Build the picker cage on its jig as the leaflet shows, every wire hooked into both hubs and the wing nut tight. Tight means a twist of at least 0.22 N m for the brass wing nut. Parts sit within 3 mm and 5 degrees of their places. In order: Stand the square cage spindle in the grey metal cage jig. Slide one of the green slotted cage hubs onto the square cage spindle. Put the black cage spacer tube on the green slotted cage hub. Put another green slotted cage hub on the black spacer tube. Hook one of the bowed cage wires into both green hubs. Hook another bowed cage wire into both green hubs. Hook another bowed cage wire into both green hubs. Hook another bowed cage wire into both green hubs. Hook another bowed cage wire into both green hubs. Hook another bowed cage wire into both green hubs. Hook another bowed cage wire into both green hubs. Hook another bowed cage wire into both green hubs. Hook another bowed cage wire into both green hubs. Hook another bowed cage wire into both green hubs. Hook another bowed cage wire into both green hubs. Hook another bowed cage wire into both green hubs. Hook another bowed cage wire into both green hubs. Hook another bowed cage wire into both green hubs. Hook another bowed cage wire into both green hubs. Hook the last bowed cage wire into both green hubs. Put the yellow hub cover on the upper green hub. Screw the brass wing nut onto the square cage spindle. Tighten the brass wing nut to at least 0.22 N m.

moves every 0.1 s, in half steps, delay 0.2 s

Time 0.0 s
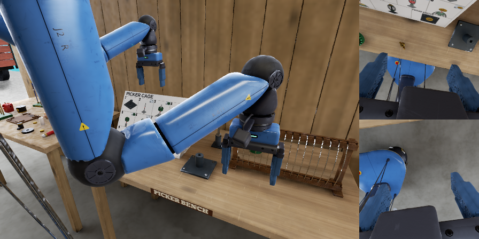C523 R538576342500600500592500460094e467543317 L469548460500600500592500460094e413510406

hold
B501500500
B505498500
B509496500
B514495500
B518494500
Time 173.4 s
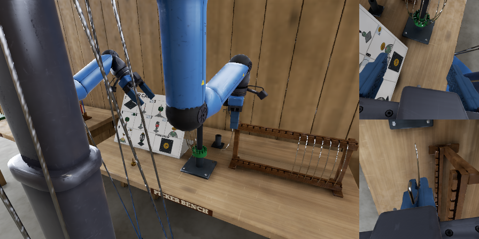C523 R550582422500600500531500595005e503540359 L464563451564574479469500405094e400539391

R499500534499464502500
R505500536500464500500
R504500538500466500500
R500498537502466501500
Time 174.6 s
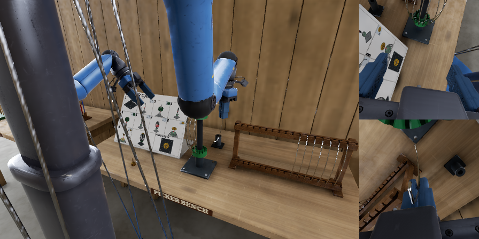C523 R544582445500600500450500587005e511539374 L464563451564574479469500405094e400539391

R475498529500464500500
R472500527500464500500
R469500524502466501500
R468498522502466501500
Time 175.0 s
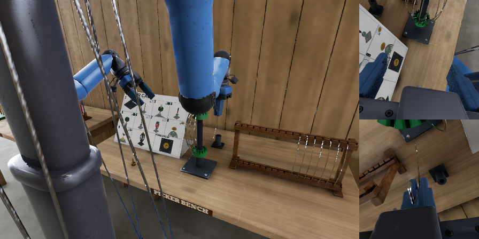C523 R540581452500600500428500570005e511538379 L464563451564574479469500405094e400539391

R467500506500472500500
R467502485500480500500
R471502469500488500500
R476502462
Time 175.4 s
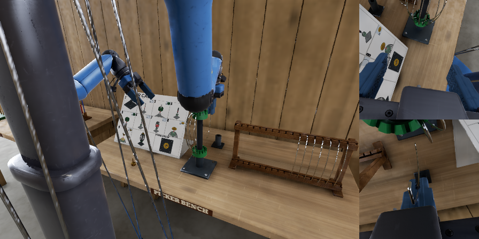C523 R532581456500600500413500550005e510537381 L464563451564574479469500405094e400539391

R484502465
R487502473
R491500484
hold
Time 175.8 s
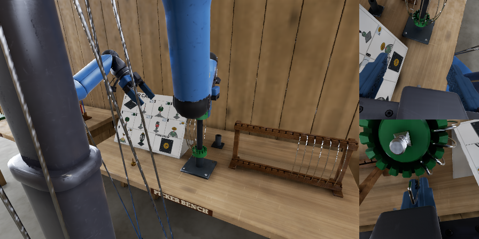C523 R527582449500600500411500545005e507539373 L464563451564574479469500405094e400539391

hold
hold
hold
R500504500499500502500
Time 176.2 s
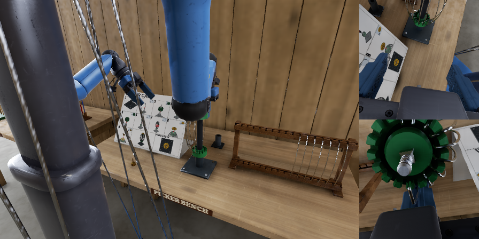C523 R526582447500600500411500545005e506539371 L464563451564574479469500405094e400539391

R499506502
R499508502499502502500
R499508502
R501508503
